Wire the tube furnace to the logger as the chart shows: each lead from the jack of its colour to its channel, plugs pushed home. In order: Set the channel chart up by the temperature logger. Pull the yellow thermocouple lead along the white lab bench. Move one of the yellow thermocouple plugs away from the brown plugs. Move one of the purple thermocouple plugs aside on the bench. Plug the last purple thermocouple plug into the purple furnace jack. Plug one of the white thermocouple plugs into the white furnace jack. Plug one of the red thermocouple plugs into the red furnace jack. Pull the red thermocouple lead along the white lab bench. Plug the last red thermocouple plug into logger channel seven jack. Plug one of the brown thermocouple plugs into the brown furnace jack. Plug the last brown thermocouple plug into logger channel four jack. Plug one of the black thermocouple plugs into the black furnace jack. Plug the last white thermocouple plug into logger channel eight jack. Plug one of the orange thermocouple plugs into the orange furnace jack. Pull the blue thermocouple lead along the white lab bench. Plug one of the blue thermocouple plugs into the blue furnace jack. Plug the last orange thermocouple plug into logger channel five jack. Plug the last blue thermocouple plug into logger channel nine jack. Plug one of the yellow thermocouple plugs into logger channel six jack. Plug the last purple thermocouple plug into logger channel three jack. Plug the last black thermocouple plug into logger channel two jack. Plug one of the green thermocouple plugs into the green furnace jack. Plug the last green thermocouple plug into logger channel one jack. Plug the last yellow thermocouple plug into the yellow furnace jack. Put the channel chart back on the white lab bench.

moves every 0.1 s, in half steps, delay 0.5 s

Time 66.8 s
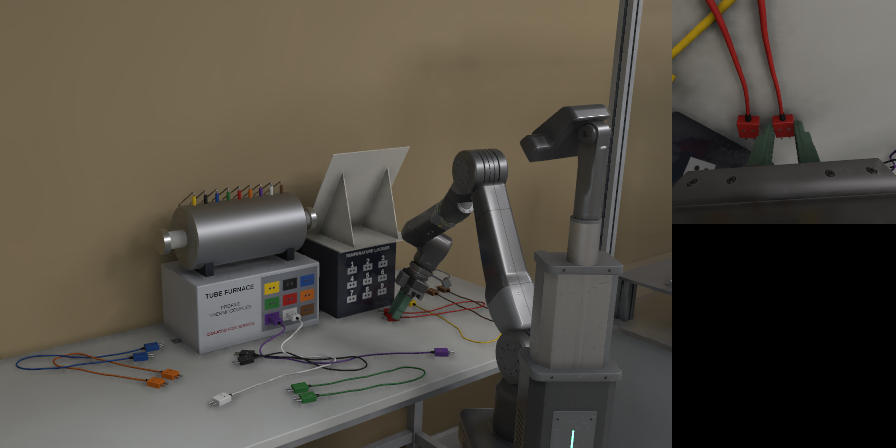C515 R541694730452587489521500402024e584579669

R443426459500538500500
R415444444500544500500
R405464437499546502500
R402480437499548502500
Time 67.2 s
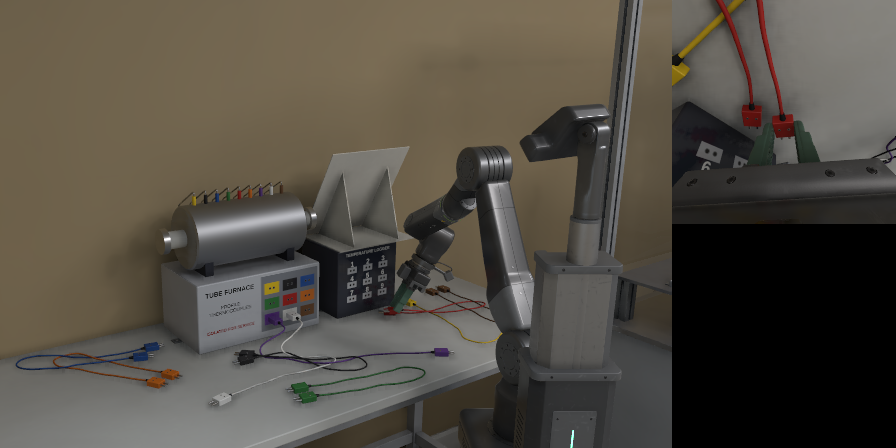C515 R543684730451587492517501401024e587575663

R404488441500548500500
R411490446502544501500
R416490449500540503500
R422490451499538502500
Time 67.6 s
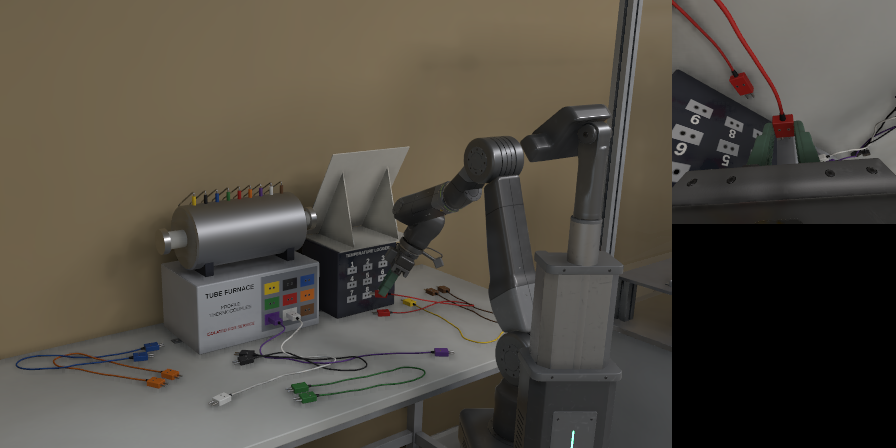C515 R527672720451587507487500401024e586568645

R425494453499536502500
R429494451500536503500
R431496453500536503500
R430500460499538502500
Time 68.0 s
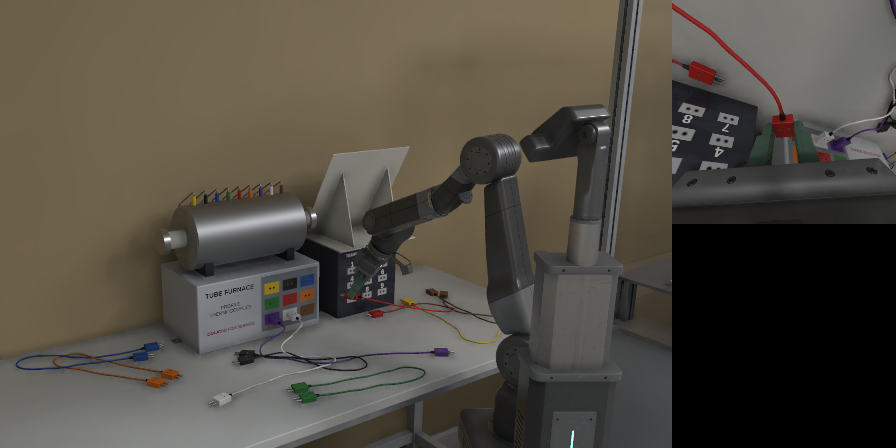C515 R507670708456587522456501410024e581566635

R433506474499538502500
R444510496499530502500
R458514517500520500500
R475510524500512500500
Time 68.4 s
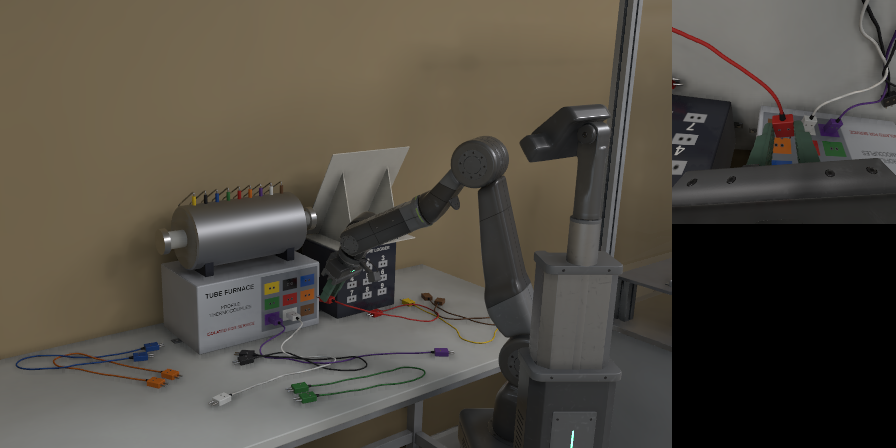C515 R492669698463587533434501425024e574567631

R487502518
R496498509
hold
R502498501
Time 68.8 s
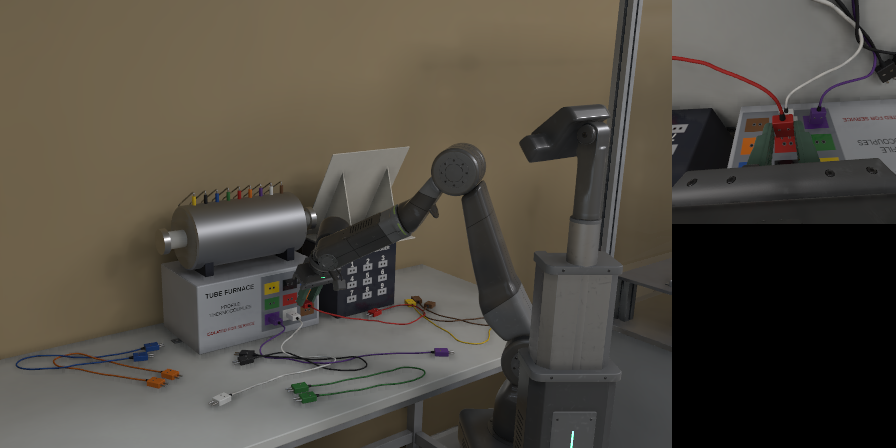C515 R479671696471587540419500441024e562572632

hold
hold
hold
R500498500
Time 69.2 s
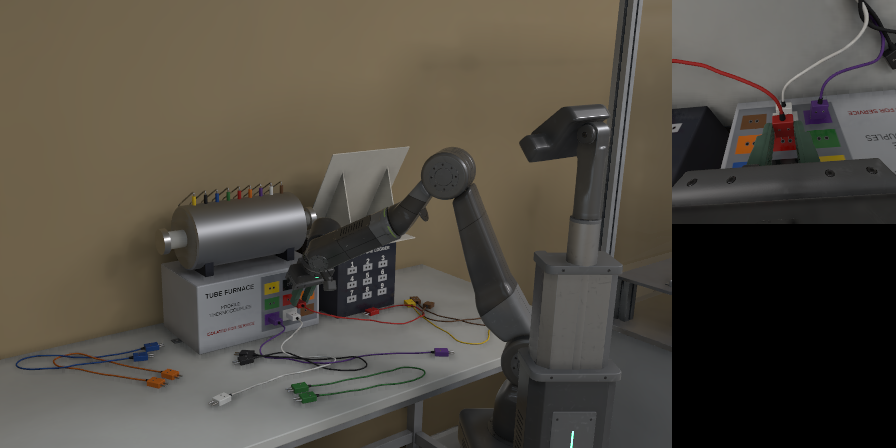C515 R477672699472587541418500443024e560573633

R498498503
R496498505
R495500506
R497500508499502502500
R497502508
R497500508
R494500508
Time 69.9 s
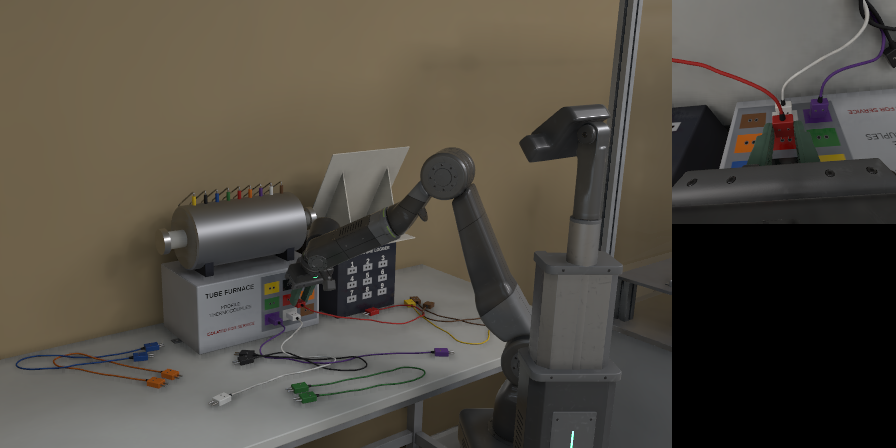C515 R476672700472587541418500443024e559574633

R494498508
R493500510
R492500511
R492500511
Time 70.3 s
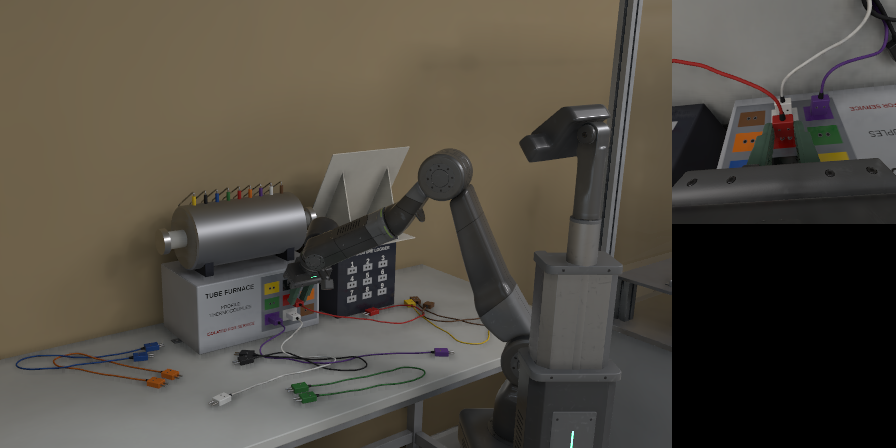C515 R475672701472587541418500443024e558574634

R489500512
R488500513
R488500513
hold
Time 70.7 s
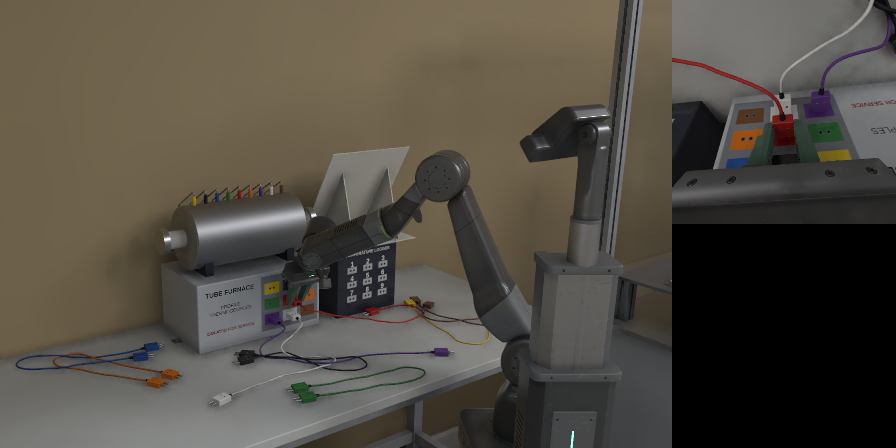C515 R474672703472587541418500443024e557575635

hold
R498500503
R502498497
R504498495
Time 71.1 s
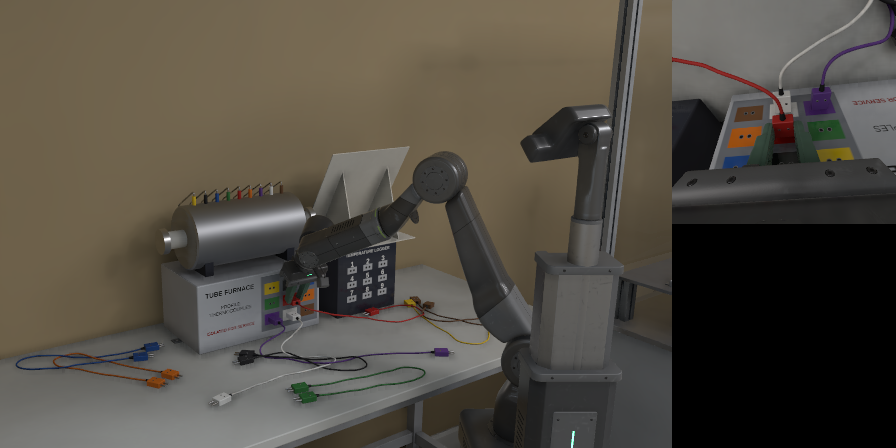C515 R473672704473587540417500444024e555576636

hold
hold
R504498498500500500515
hold
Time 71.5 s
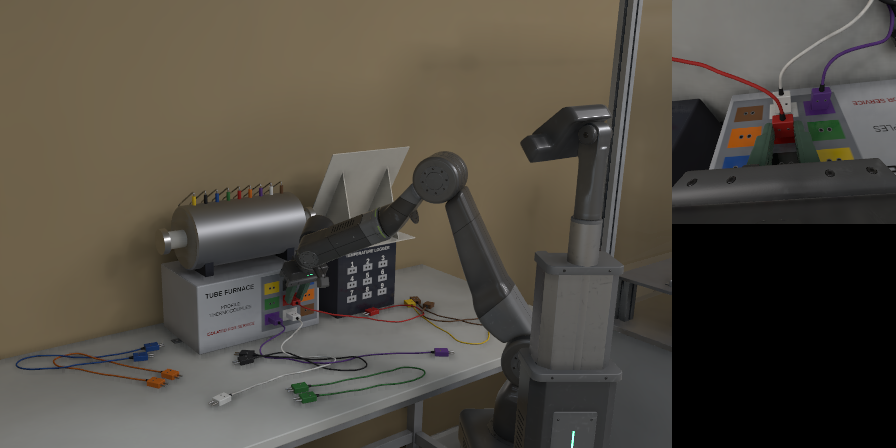C515 R473672704472587541418500443024e556576636

hold
R502498497
R504492495500498500500
R506482492500496500500
R524470495500492500500
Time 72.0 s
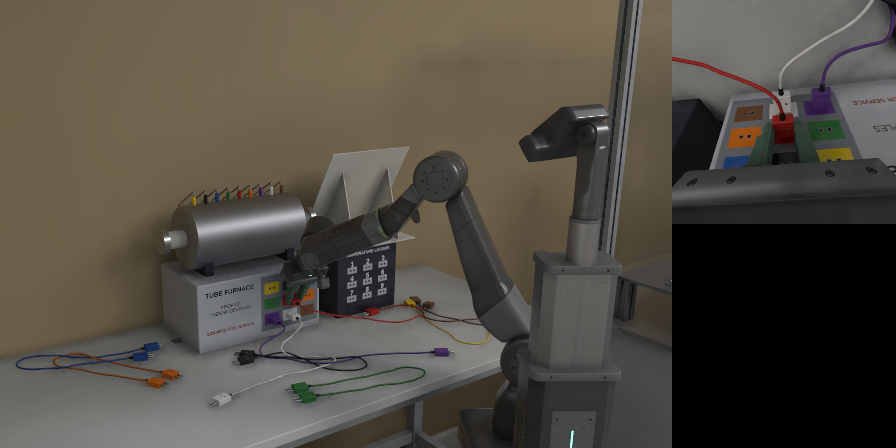C515 R473672704472587541418500443025e556576636

R549462503500484500500
R578462519500474500500
R598472539500468500500
R609482551500466500500
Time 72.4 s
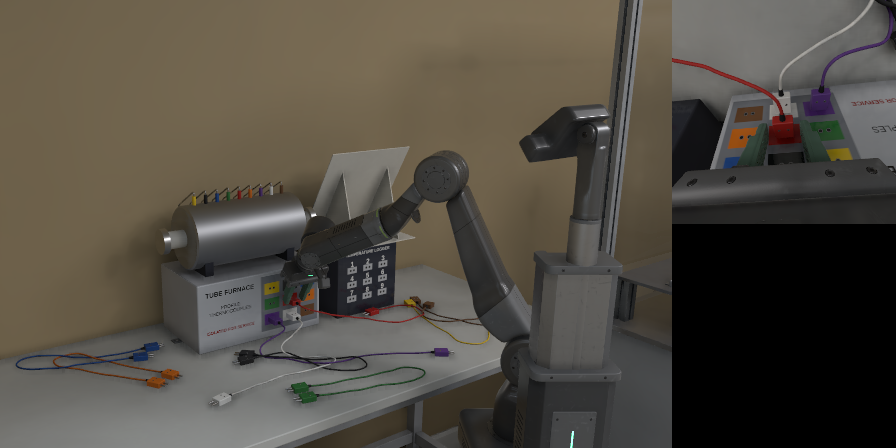C515 R474671703471587541418500443039e558575635

R610488559500464500500
R610494562500464500500
R614498565501464498500
R614498565501462498500
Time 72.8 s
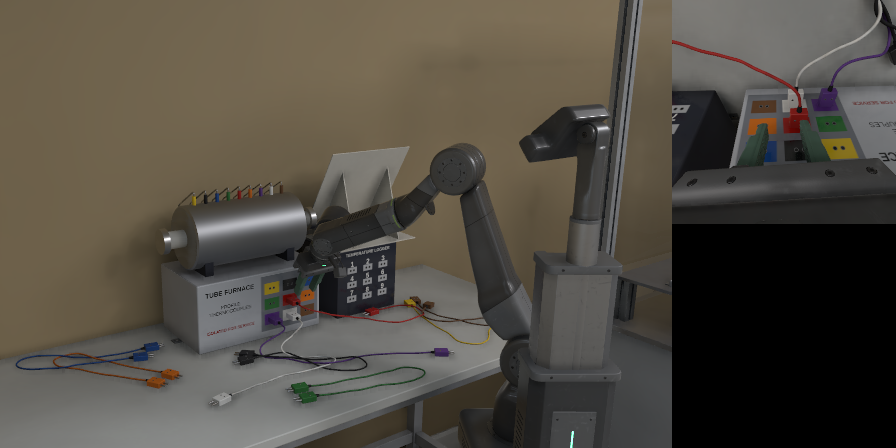C515 R486664705466587536427500431039e571569634

R612498563500462500500
R609504561500462500500
R608510558501462498500
R595526553501464498500
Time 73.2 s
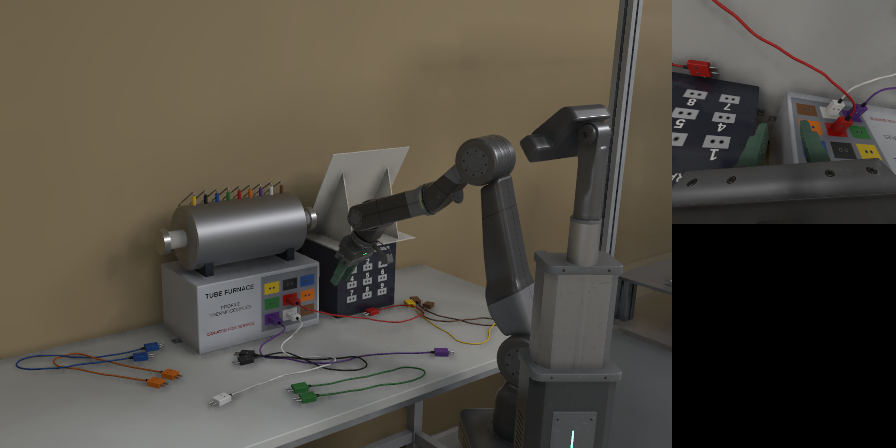C515 R509663718457586526447499415039e583566638

R573548545501466498500
R544566532500472500500
R516570516500484500500
R498560503501492498500
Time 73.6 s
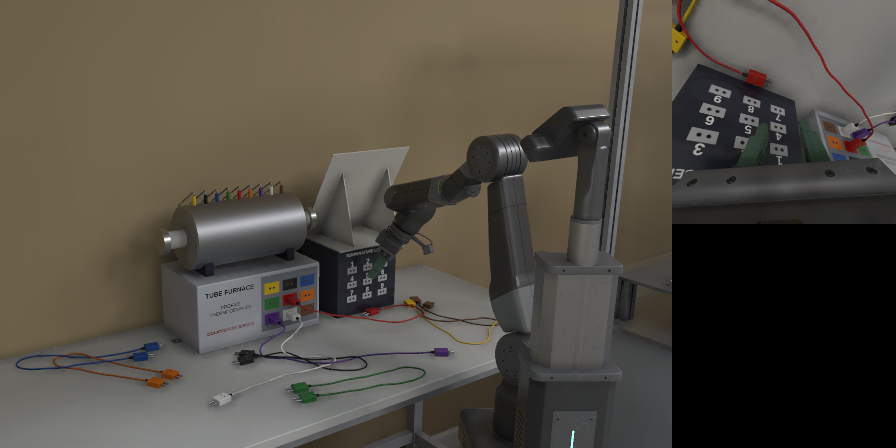C515 R532663732451586513473499404039e589568648

R491540499
R494522498
hold
hold
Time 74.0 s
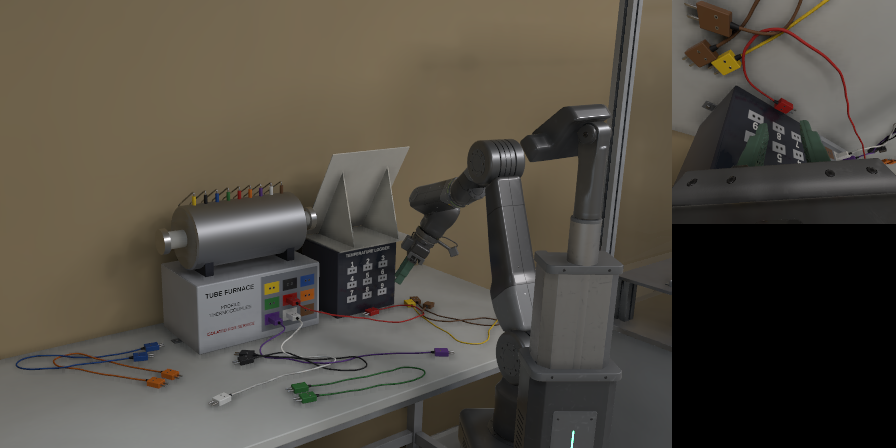C515 R546674740449586502495499400039e589574662

hold
R504502508500500503479
R509508519501502506500
R518516533500504510500
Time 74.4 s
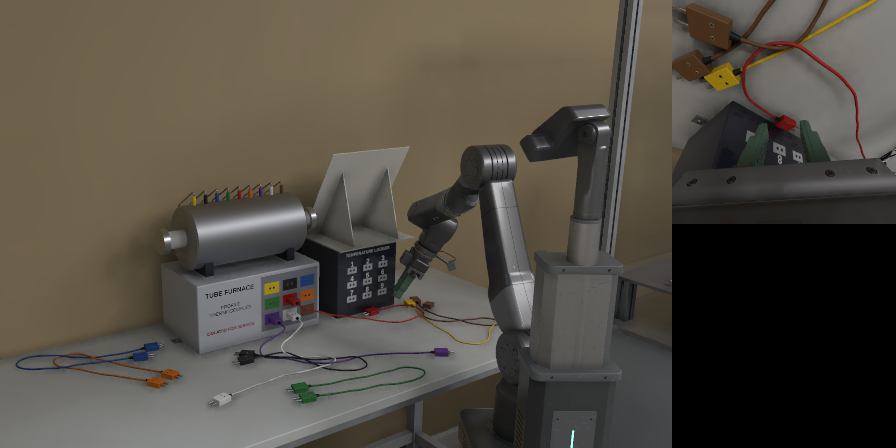C515 R544682741450587501497500400039e587576665

R524520545501506516500
R525528548501508516500
R518534540502508514500
R507534525
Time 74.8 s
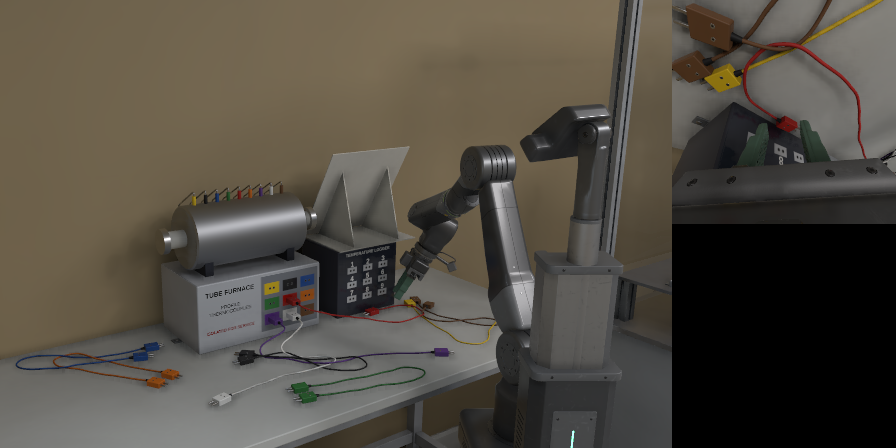C515 R545683743449586502496500400039e588577667

R499532512501502506500
R495522504
R496514499
hold
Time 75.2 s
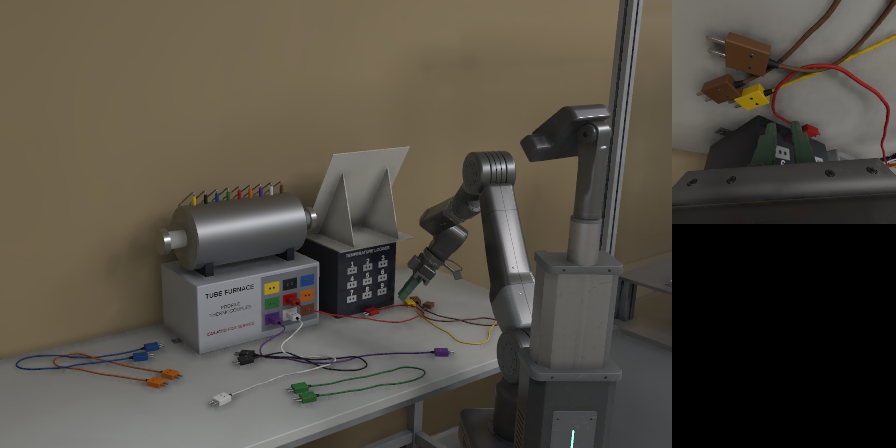C515 R549689752440580505491500400018e591582677

hold
hold
R501498498500500500482
hold
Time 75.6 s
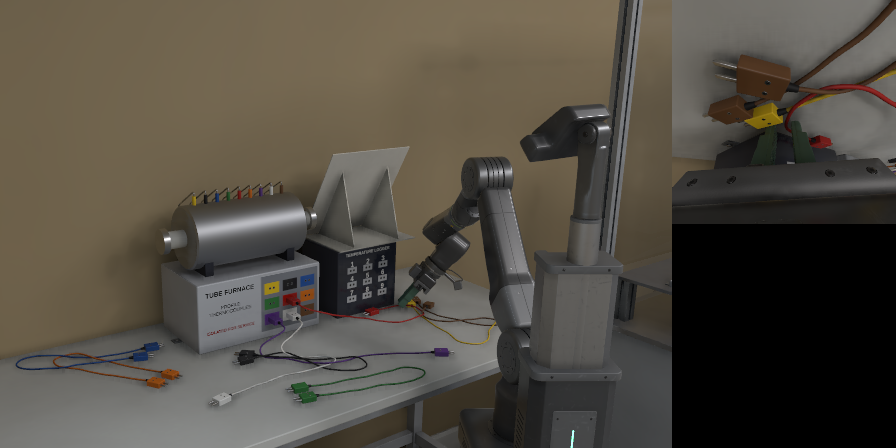C515 R548694754438578506491500400018e590585681

hold
hold
hold
hold
R503500492500504500500
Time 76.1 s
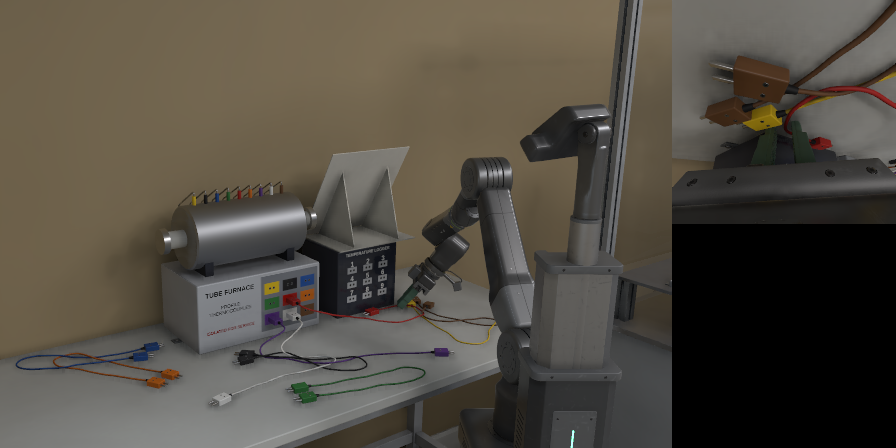C515 R548695754438578506491500400006e590585681

R507500483500506500500
R511496468500510500500
R514492456500516500500
R518490444498520499500
R520492441500522500500
